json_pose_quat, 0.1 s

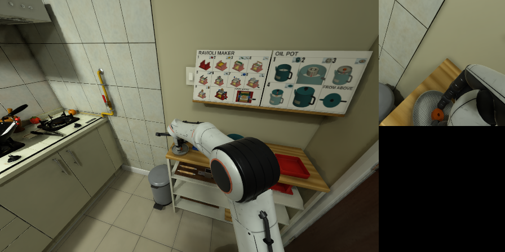R 670 361 825, 4 0 -100, 99 9 4, 12, tips 21 43 177, 22 90 178, 9 64 89, -14 61 79, -31 59 72. Camera 29 174 1418, 83 16 -53, 19 -98 0
{"arm": {"position": [0.670, 0.361, 0.825], "rotation": [0.014, 0.673, 0.740, 0.013], "gripper": 0.012, "thumb": [0.021, 0.043, 0.177], "index": [0.022, 0.090, 0.178], "middle": [0.009, 0.064, 0.089], "ring": [-0.014, 0.061, 0.079], "little": [-0.031, 0.059, 0.072]}}

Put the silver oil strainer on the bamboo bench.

{"arm": {"position": [0.670, 0.360, 0.825], "gripper": 0.018, "thumb": [0.021, 0.037, 0.177], "index": [0.021, 0.096, 0.178], "middle": [0.009, 0.063, 0.091], "ring": [-0.014, 0.060, 0.081], "little": [-0.031, 0.058, 0.074]}}
